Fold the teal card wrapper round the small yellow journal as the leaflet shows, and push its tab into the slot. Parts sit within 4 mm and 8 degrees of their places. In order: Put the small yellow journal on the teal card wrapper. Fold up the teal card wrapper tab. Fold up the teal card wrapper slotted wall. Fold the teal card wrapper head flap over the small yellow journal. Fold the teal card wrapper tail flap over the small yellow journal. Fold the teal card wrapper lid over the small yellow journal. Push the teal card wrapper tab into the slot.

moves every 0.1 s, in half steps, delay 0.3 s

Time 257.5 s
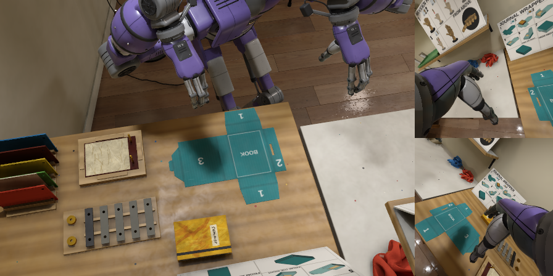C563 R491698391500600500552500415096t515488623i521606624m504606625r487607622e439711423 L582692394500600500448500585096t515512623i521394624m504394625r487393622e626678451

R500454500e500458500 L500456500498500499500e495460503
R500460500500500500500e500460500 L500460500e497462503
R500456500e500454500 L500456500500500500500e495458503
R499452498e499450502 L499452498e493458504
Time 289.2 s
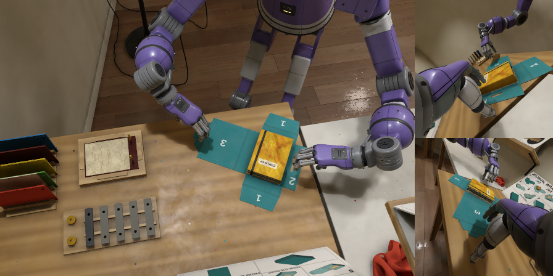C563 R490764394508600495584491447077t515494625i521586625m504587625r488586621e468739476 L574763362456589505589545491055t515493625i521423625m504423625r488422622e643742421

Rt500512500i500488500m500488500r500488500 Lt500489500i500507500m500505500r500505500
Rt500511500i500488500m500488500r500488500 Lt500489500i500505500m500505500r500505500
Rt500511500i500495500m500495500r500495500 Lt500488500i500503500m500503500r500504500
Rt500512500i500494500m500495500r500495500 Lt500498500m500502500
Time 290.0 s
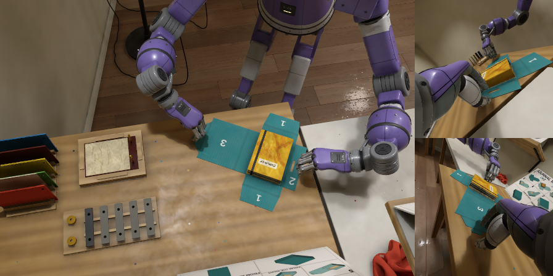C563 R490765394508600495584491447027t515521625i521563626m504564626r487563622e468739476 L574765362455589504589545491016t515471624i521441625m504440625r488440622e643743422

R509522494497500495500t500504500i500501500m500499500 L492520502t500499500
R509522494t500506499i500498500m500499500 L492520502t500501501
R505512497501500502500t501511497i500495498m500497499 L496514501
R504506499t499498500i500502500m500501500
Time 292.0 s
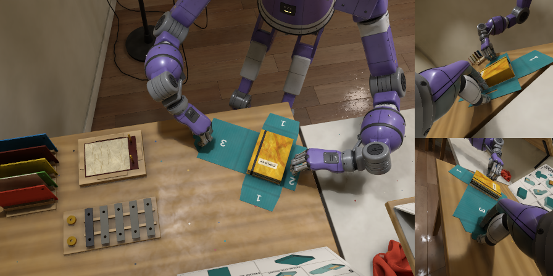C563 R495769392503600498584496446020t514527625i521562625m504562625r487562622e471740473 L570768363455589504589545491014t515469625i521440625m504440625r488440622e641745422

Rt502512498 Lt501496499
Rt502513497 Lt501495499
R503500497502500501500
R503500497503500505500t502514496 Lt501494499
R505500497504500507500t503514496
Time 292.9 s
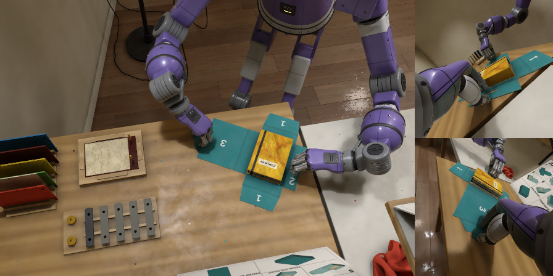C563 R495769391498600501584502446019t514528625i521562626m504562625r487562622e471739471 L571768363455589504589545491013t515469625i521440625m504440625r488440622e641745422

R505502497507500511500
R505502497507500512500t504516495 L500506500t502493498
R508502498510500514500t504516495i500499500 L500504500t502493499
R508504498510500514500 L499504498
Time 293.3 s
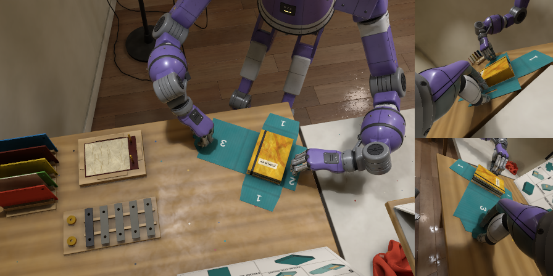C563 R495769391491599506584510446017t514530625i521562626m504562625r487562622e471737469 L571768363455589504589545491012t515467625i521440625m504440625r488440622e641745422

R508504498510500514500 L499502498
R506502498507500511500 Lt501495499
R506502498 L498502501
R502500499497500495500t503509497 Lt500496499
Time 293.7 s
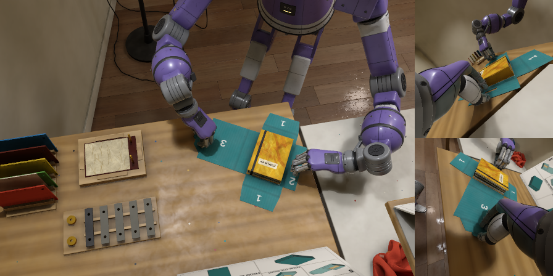C563 R495768391481597512582522447014t515533624i521562625m504562625r487562622e472735464 L571768363455589504589545491010t516465624i521440625m504440625r488440622e641744422

R495500503492500486500t502507498 Lt500497499
R487496506489500482500t499495502
R485494506489500482500t498489504 L500500500t500500499
R485496506487500481500t498489503
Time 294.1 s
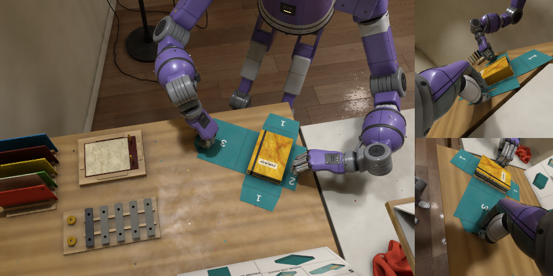C563 R496768391480597512582524447003t518544620i521561626m504562625r487562622e471736465 L571769363455589504589545491008t516463624i521440625m504440625r488440622e641745423

R485498506487500481500t498493502 L502500499t500501500
R485498506489500480500 L502500499t499503501
R485500506489500480500
R484504509485500475500
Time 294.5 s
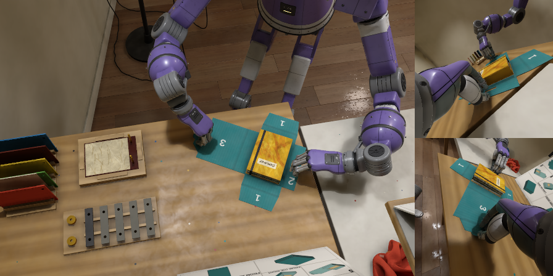C563 R493767392494600504584507446013t516534624i521561626m504562625r487562622e469738471 L571769363455589504589545491007t516463623i521440625m504440625r488440622e641745423

R486508508483500474500 Lt500503500
R491506505487500483500 Lt500503501
R497502503496500493500 Lt500504501
R498500501499500498500
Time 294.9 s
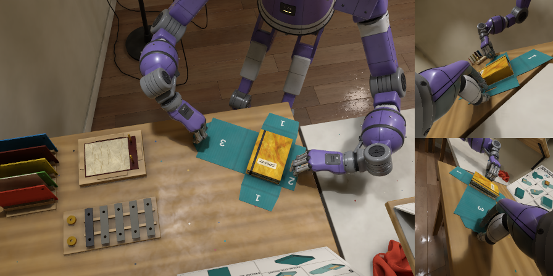C563 R490768393513599492583485447015t515532625i521561626m504562625r487562622e469740478 L572769363455589504589545491009t515464624i521440625m504440625r488440622e641745423

hold
Lt499504501
hold
Lt499505501
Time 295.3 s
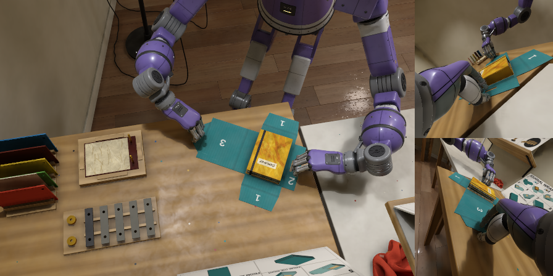C563 R490768393516598490583481447015t515532625i521561626m504562625r487562622e469741479 L572768363455589504589546491010t515465624i521440625m504440625r488440622e641745422

R502504499497500495500 L494502500
R504508499495500491500 L490502501
R508508498496500493500 L488502503t499505501
R514502496 L492504502
R515500496
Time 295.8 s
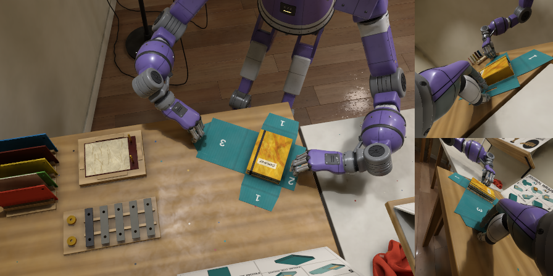C563 R491769393520597488582477448015t515532625i521561626m504562625r487562622e470742480 L571768363455589504589545492012t515467624i521440625m504440625r488440622e640745422

R513498494
R511496495 Lt500502501
R509496495
R509496494t501501499
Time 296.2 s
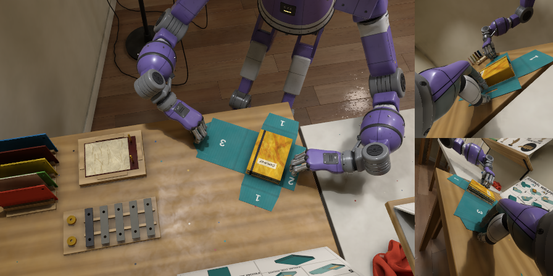C563 R493768393520597487582476448016t514531625i521561626m504562625r487562622e471743479 L570768363455589504589545492013t515468624i521440625m504440625r488440622e640745422

R509494494
R509496495t501502499 Lt500502500
R510502497 Lt500501500
R509506495t501504500
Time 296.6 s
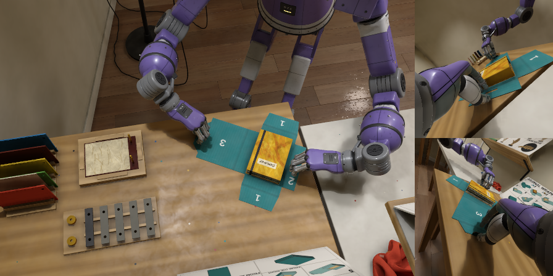C563 R495767392520597487582476448017t515529624i521561626m504562625r487562622e471743478 L570768363455589504589545492012t515467625i521440625m504440625r488440622e640745422

R507508496
R503506497t501504500
R502508499t500505499
R502506499
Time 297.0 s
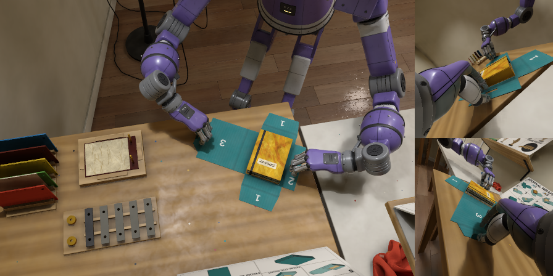C563 R497768391520597487582476448017t515530625i521561626m504562625r487562622e472743478 L570768363455589504589545492012t515467625i521440625m504440625r488440622e640745422

Lt500500501
R498498501
R493492504
R485492506
R481498507t500499500 Lt500501499
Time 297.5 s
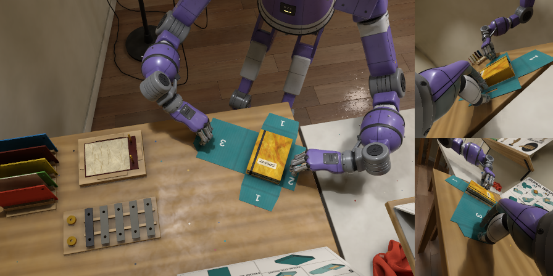C563 R497768391520597487582476448013t515534624i521561626m504562625r488562622e472743478 L570768363455589504589545492012t515467625i521440625m504440625r488440622e640745422

R481504507t500498500
R485506504 L498506501t500500499
R488506503 L500504500
hold
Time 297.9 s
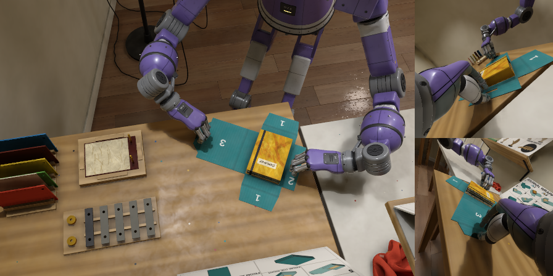C563 R494767393520597487582476448013t515533624i521561626m504562625r488562622e470742479 L570768363455589504589545492012t515467624i521440625m504440625r488440622e640745422

hold
hold
hold
R507504496497500497500t500497501i500503500m500503500r500502500 Lt500501501
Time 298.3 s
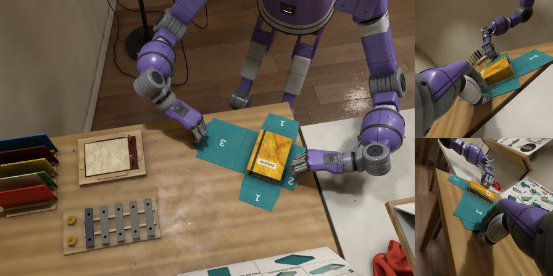C563 R492768393520597487582476448014t515532624i521561626m504562625r487562622e470742480 L570768363455589504589545491011t515466624i521440625m504440625r488440622e640745422

R514506492497500495500t500495501i500504500m500504500r500504500 L501502502
R518506491497500495500t500496500 L499502502
R519502493 L496502501
R521504492t500499500 L492502502
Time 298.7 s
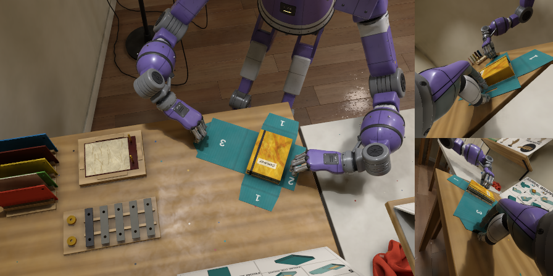C563 R493768392522597486581474448017t515531624i521563625m504563625r487563622e471743479 L570768363455589504589545491011t515466624i521440625m504440625r488440622e640745422

R521504492 L490504503
R515504494t501502500
R510504497 L492506502
Rt502507499
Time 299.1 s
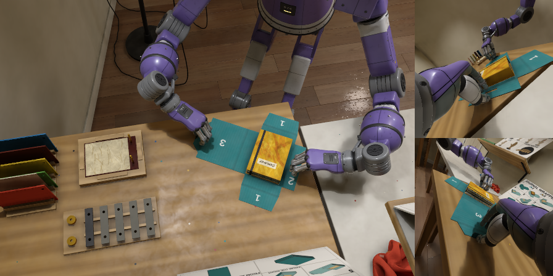C563 R497768391523596485581473448025t514525625i521565626m504566625r487566622e472744478 L570768363455589504589545492013t514468625i521440625m504440625r488440622e640745422

R506504498502500499500t503509499 L494506502t501498499
R508504498506500509500t503510499 Lt502497499
R509504495513500517500t504511498 Lt502496499
R509504495514500521500t504512498
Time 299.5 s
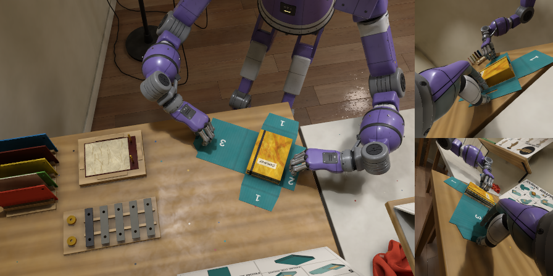C563 R498768391522596485581473448029t513522625i521565626m504566625r487566622e473744478 L570768363455589504589545492014t514469625i521440625m504440625r488440622e640745422

R511502495514500521500t505513498 Lt502495499
R511500495517500524500t504513497
R511498495519500526500t504514497 Lt502494499
R511498495520500528500t504515497
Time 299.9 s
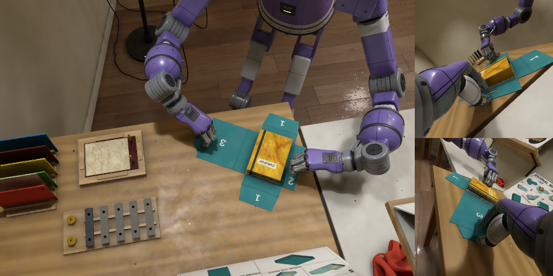C563 R498769390510599493584488446028t513523625i521565626m504566625r487566622e472741474 L570768363455589504589545492014t514469625i521440625m504440625r488440622e640745422

R511496495518500528500t504515497
R511496493517500526500t504515496 L497506503t502493499
R511494493514500521500t504515496
R511492495510500514500 L499506502t503493499
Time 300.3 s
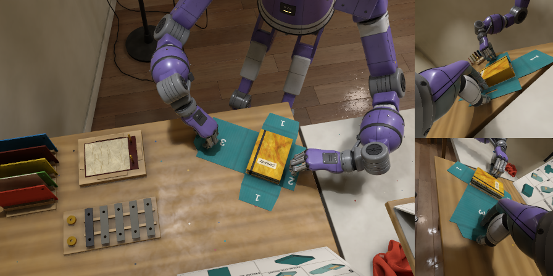C563 R499769390490599507584512446026t515525625i521565626m504566625r487566622e472737466 L570768363455589504589545491013t514469625i521440625m504440625r488440622e640745422

R511490495 L499504502
R514490496496500493500 L500504500
R512490497487500481500t502512497 L500504500
R512494497485500475500
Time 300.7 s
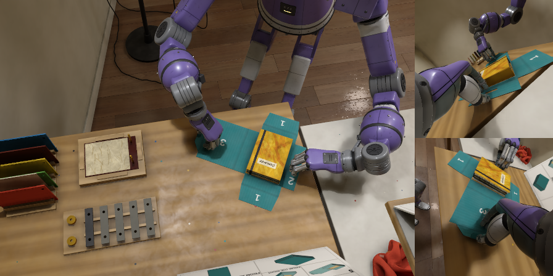C563 R499767390476596515581529448022t516528624i521565626m504566625r487566622e474734460 L570768363455589504589545491011t514466625i521440625m504440625r488440622e640745422

R512498497486500477500
R512502497486500479500 Lt503497499
R512506497489500480500t500509498
R508504498490500484500t499502500
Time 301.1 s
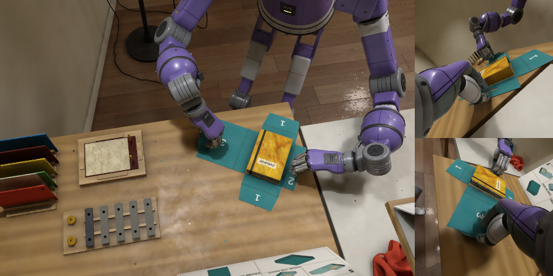C563 R502764389488599508583514446021t517530624i521565626m504566625r487566622e473736464 L571768363455589504589545491010t515465624i521440625m504440625r488440622e640745422

R508500498t498499501 Lt502499499
R505496497503500505500t498494502 L501500502
R509488495510500516500t498491502 L504500499
R523494492510500514500t499492501 Lt500501500
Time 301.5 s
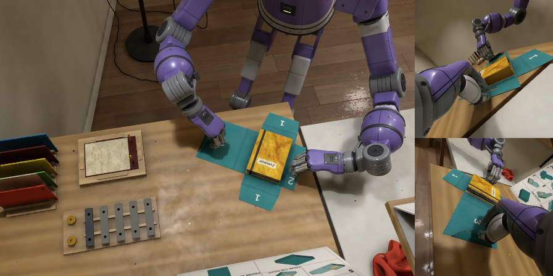C563 R504765388500600500584500446012t517539622i521565626m504566625r487566622e473739467 L571769363455589504589545491008t517463624i521440625m504440625r488440622e640745422

R536506486 Lt498503501
R532524487496500493500t500497500
R521536492490500486500
R510534497491500490500 Lt499502501
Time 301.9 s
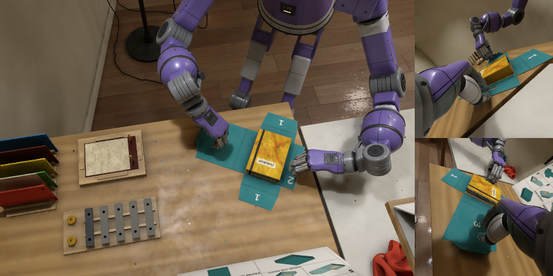C563 R508764387492600505584509447021t515530624i521565626m504566625r487566622e476737462 L571769363455589504589545491009t517464623i521440625m504440625r488440622e641745423

R503522497 Lt498503501
R501514498500500500500
R499516498503500503500
R498516501i500503501
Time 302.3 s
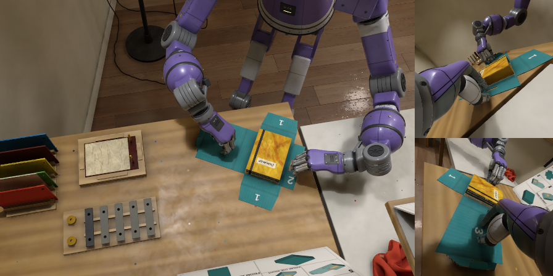C563 R512769385499600500584501446022t515528624i521564625m504566625r487566622e478741464 L571768363455589504589545491010t515465624i521440625m504440625r488440622e641745422

Ri500504501
R496516501i500505501 Lt499503500
Rt500501501m500502501
Ri500506502 Lt499504501
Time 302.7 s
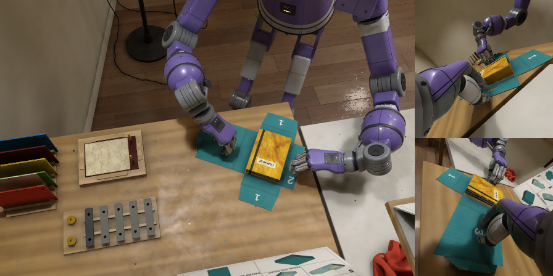C563 R512769385498600500584502446022t515527624i521563624m504565625r487566622e478740464 L571768363455589504589545491010t515465624i521440625m504440625r488440622e641745423

Rt500501501 L494502502t500504501
Ri500506502 L489502505
L485504506
Ri499507502 L485504504
L488504503
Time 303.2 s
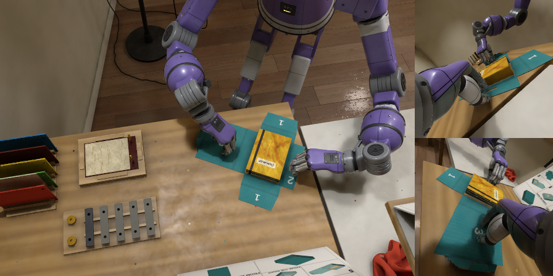C563 R512769385498600501584502446022t515528625i521564625m504566625r487566622e478740464 L570768364455589504589545492012t514467624i521440625m504440625r488440622e640745423

Rt500500499i499508501 L490504503t501500500
L492504502t502498500
Ri500509501 L494502500t502496500
R498516501502502501500i500509502 L494500500t503495500
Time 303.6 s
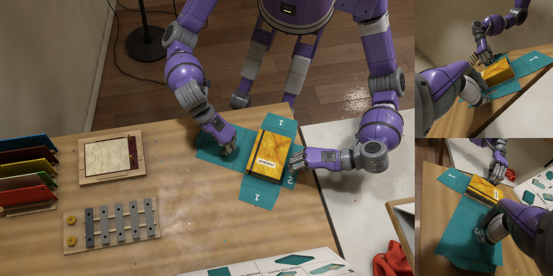C563 R512769385498600501584502447022t515528625i521563625m504566625r487566622e478740464 L569768364455589504589545491016t513471625i521440625m504440625r488440622e640745423

Rt500501500i500510502 L494498502t503494499
L494496502t503492499
R496516501 L494494502t504491498
Ri501511502 L494492502t504489498
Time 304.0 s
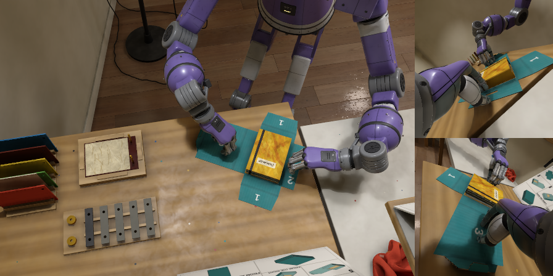C563 R512769385498600501584502446022t515527624i521564625m504566625r487566622e478740464 L568767364455589504589545491017t513472626i521440625m504440625r488440622e640745423

L494492502t505488497
L492490502t505487497
Ri501511503m499501502 L492488502t505486497
L490486503t505485496
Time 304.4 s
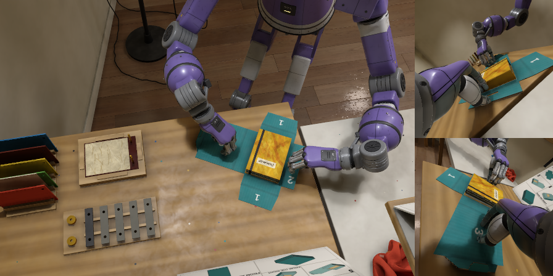C563 R512769385498600501584502446022t515528624i521564625m504566625r487566622e478740464 L568766364455589504589545491017t513472626i521440625m504440625r488440622e640745422

Ri500512503 L486488504t506485496
L485488504t506485496
Rm500502501 L483490505t506485496
L483494505
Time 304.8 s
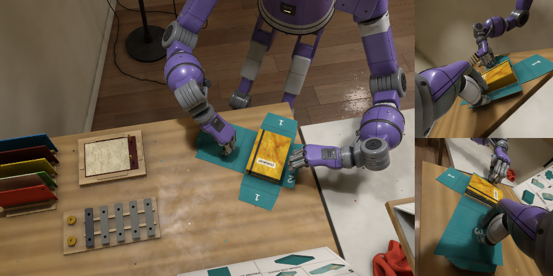C563 R512769385498600501584502446021t515528624i521564625m504565626r487566622e478740464 L568763365455589504589545491015t514470625i521440625m504440625r488440622e641744422

R498516501i501513502 L485498506
R496510501502498501500 L496496501
R492500502500498500500i500513501 L509488495t502499500
R492490502 L513484494t499505501
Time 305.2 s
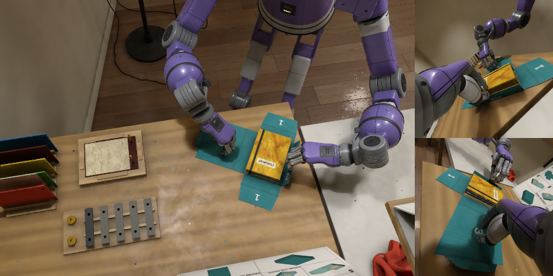C563 R512769385499600501584502446022t515528624i521565626m504566626r487566622e478740464 L565761365455589504589545491002t517457622i521440625m504440625r488440622e640744421

R494482502500500500500m500499499 L510486497t496509502
R494474502i500494499 L508488498t496509502
R496478501i500490499 L505490497500498500500t497506502
R498484501i500490499 L503494497
